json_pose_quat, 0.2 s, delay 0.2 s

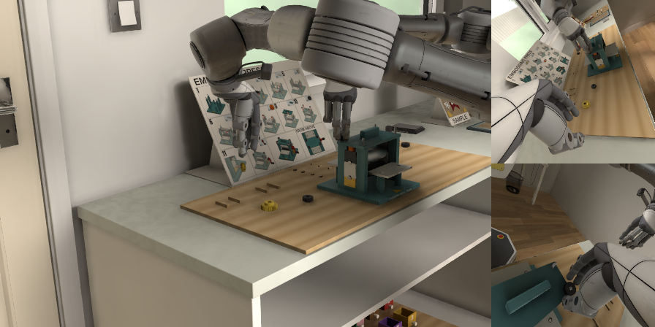R 586 71 917, 1 0 -100, -47 88 0, 27, tips 15 29 134, 25 73 135, 7 72 135, -11 43 71. L 568 402 958, 0 0 -100, -50 87 0, 29, tips 15 -28 134, 25 -74 135, 7 -74 135, -12 -74 131. Base. Camera -283 1229 1281, 69 -67 -29, -70 -71 -3
{"right": {"position": [0.586, 0.071, 0.917], "rotation": [0.006, -0.243, 0.970, -0.001], "gripper": 0.027, "thumb": [0.015, 0.029, 0.134], "index": [0.025, 0.073, 0.135], "middle": [0.007, 0.072, 0.135], "ring": [-0.011, 0.043, 0.071]}, "left": {"position": [0.568, 0.402, 0.958], "rotation": [0.002, -0.257, 0.966, -0.001], "gripper": 0.029, "thumb": [0.015, -0.028, 0.134], "index": [0.025, -0.074, 0.135], "middle": [0.007, -0.074, 0.135], "ring": [-0.012, -0.074, 0.131]}, "base": [0.000, 0.000, 0.000]}

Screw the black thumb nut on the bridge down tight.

{"right": {"position": [0.586, 0.073, 0.916], "rotation": [0.000, -0.622, 0.783, 0.001], "gripper": 0.026, "thumb": [0.015, 0.030, 0.134], "index": [0.025, 0.072, 0.135], "middle": [0.007, 0.070, 0.135], "ring": [-0.011, 0.044, 0.070]}, "left": {"position": [0.568, 0.402, 0.957], "rotation": [0.001, -0.257, 0.966, -0.002], "thumb": [0.015, -0.029, 0.134], "middle": [0.007, -0.075, 0.135]}}
